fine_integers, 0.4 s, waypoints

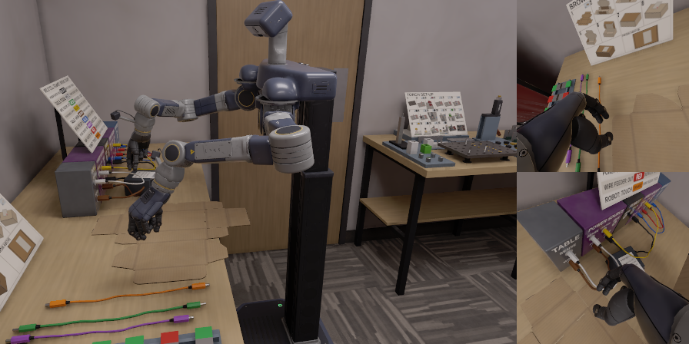R 539 -119 180, 8 39 -92, 32 -88 -34, 24, tips 14 27 125, 24 66 125, 7 66 125, -10 40 66, -21 39 60. L 463 333 149, -8 -19 -98, -91 -39 16, 24, tips 15 -27 124, 24 -67 125, 6 -66 125, -10 -41 66, -21 -40 59. Base. Camera 374 1292 667, -20 -92 -35, -98 21 2
53889,-11856,17972,-27214,-4276,-1997,2420,1439,2699,12452,2418,6609,12518,665,6630,12497,-979,3985,6595,-2112,3866,5995,46266,33306,14903,24599,-15948,518,2421,1519,-2729,12415,2390,-6668,12519,630,-6633,12476,-1013,-4057,6637,-2103,-3951,5948,0,0,0

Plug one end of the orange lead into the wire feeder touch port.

53883,-11859,17975,-27211,-4269,-2000,2446,1457,2672,12452,2468,6634,12523,706,6672,12496,-983,3983,6581,-2088,3859,6002,43426,35576,13886,19339,-22805,215,2444,1514,-2733,12418,2392,-6619,12538,624,-6620,12497,-1015,-4057,6632,-2074,-3953,5964,-12,-14,0
